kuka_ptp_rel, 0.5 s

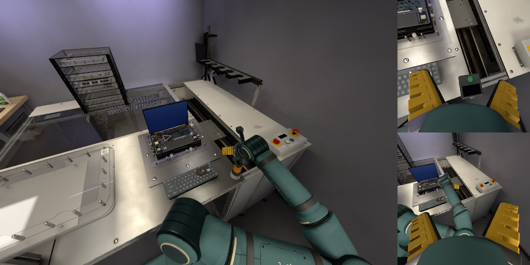R joints -32 -25 -9 130 37 41 103, 337 -56 483, 38 83 -41, 93 -36 12, 87. L joints -44 108 -122 139 97 71 151, 402 374 190, 26 56 -79, 91 -41 0, 87. Torso joints 180. Camera 47 76 676, 34 68 -65, 90 -45 0

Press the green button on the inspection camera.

L: PTP_REL {A1 -2.30, A2 -9.70, A3 4.90, A4 4.15, A5 10.21, A6 0.42, A7 -28.86}
